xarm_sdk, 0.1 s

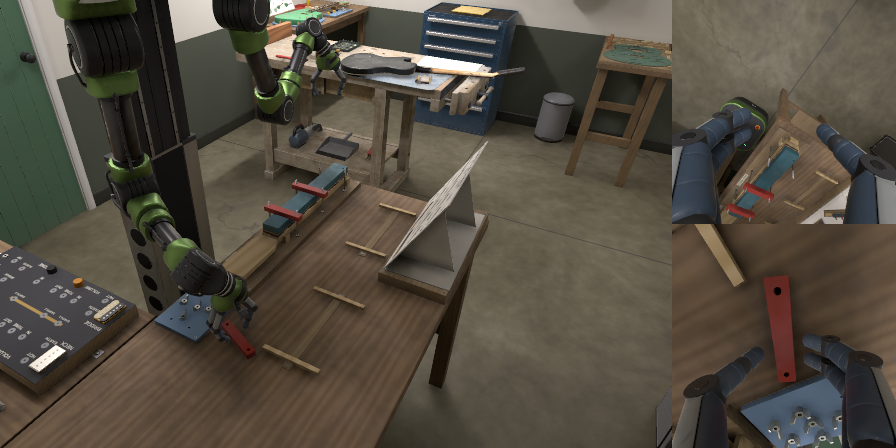R 366 -267 895, 0 0 -100, -38 -93 1, 42, tips 0 -31 145, 12 29 147, -12 29 146. L 78 701 1147, 0 0 -100, 87 50 0, 71, tips 0 45 145, 12 -43 146, -12 -44 146. Base. Camera 967 -877 1787, -39 72 -57, 88 48 2
right.set_servo_cartesian([365.7, -267.2, 894.6, 179.7, 0.1, -22.1])
right.set_gripper_position(286)
right.move_thumb(0.0, -30.6, 145.4)
right.move_index(11.5, 28.8, 146.6)
right.move_middle(-11.5, 29.2, 146.4)
left.set_servo_cartesian([78.3, 700.5, 1147.3, -180.0, -0.2, 119.9])
left.set_gripper_position(482)
left.move_thumb(0.0, 45.1, 145.4)
left.move_index(11.5, -43.1, 146.2)
left.move_middle(-11.5, -43.8, 146.3)
base.move(0.0, 0.0, 0.0)

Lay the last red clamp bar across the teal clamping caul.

right.set_servo_cartesian([364.7, -267.6, 887.5, 179.7, 0.1, -22.1])
right.set_gripper_position(288)
right.move_thumb(0.0, -30.1, 146.2)
right.move_index(11.5, 28.5, 146.7)
right.move_middle(-11.5, 29.2, 146.3)
left.set_servo_cartesian([78.5, 700.5, 1147.3, -179.9, -0.2, 119.9])
left.move_thumb(0.0, 45.6, 144.9)
left.move_index(11.5, -43.5, 146.2)
left.move_middle(-11.5, -43.4, 146.2)
